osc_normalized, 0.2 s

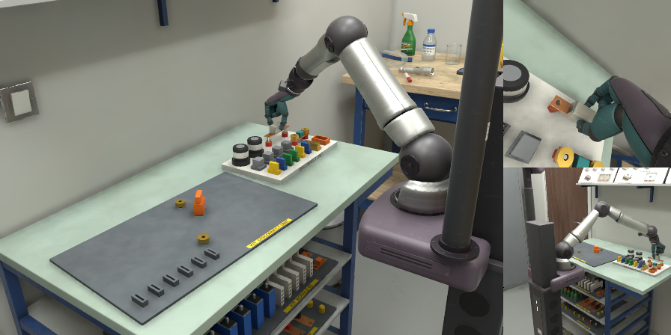R 656 -284 73, 0 0 -100, 100 -1 0, 12, tips 15 28 124, 15 64 125, 7 45 63, -10 43 56, -22 41 51. Base. Camera -256 1037 654, 56 -72 -41, -80 -60 -4

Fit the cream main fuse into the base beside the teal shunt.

[0.005, -0.009, -0.017, 0.000, 0.000, 0.000, 1.00, 0.000, 0.000, 0.000, 0.000, 0.000, 0.000, 0.000, 0.000, 0.000, 0.000, 0.000, 0.000, 0.000, 0.000, 0.000, 0.000, 0.000, 0.000]
